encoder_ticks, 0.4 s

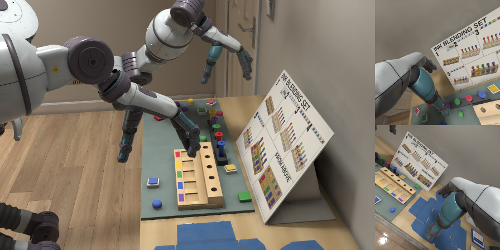R joints 71 123 -19 121 111 -56 20, 533 -505 291, 0 0 -100, 100 0 0, 119, tips 21 -13 152, 30 130 154, 6 130 155. L joints 114 11 -46 92 38 -113 50, 826 -55 250, 0 0 -100, -100 0 0, 119, tips 21 13 152, 30 -130 154, 6 -130 154. Torso joints 280. Base. Camera 442 -1266 763, 18 86 -48, 98 -22 -3
2852,3447,1827,3428,3311,1408,2274,119,21,-13,152,30,130,154,6,130,155,3351,2168,1529,3092,2480,766,2618,119,21,13,152,30,-130,154,6,-130,154,280,0,0,2048

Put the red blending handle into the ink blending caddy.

2851,3447,1828,3429,3310,1408,2275,119,21,-13,152,30,130,154,6,130,155,3350,2169,1530,3093,2481,766,2618,119,21,13,152,30,-130,154,6,-130,154,280,0,-28,2047
